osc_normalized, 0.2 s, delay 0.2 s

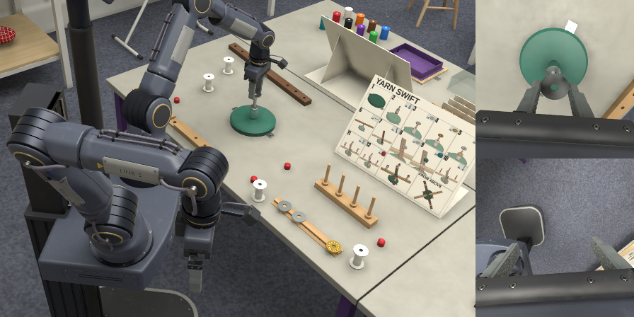R 288 -397 414, 0 0 -100, 0 -100 0, 110. L 361 582 136, -1 1 -100, -42 -91 0, 42. Base. Camera 357 -1062 1260, -2 75 -66, 99 8 7

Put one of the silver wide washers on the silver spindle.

[0.000, 0.000, 0.000, 0.000, 0.000, 0.000, -1.00, 0.003, 0.003, -0.036, 0.000, 0.000, 0.000, 0.36, 0.000, 0.000, 0.000]
